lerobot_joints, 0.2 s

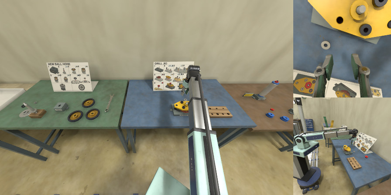R joints -23 100 154 154 0 -100 -33, 745 297 123, 0 0 -100, -83 56 0, 38. Torso joints 574. Base. Camera 22 216 716, 58 40 -71, 56 -83 0
{"j1.pos": -23.1, "j2.pos": 100.2, "j3.pos": 154.2, "j4.pos": 154.2, "j5.pos": 0.2, "j6.pos": -100.2, "j7.pos": -32.7, "grip.pos": 39, "t1.pos": 574.3, "forward.pos": 0.0, "left.pos": 0.0, "turn_left.pos": 0.0}

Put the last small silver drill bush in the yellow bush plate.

{"j1.pos": -22.3, "j2.pos": 99.2, "j3.pos": 176.1, "j4.pos": 176.1, "j5.pos": 0.2, "j6.pos": -99.2, "j7.pos": -23.4, "grip.pos": 39, "t1.pos": 574.3, "forward.pos": 0.0, "left.pos": 0.0, "turn_left.pos": 0.0}
